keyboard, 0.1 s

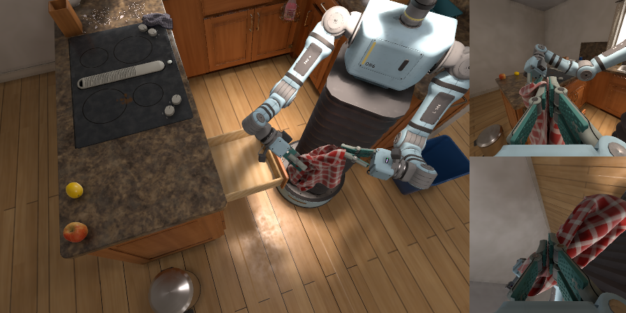R 233 817 367, 75 52 -42, -4 66 75, 2. L 352 737 379, -92 7 40, 40 0 92, 3. Camera 1970, 0 90 44, 100 0 0

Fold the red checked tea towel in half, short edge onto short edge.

R> a7 r7 w7 e2 l1 x2 L> a1 s4 q1 x3
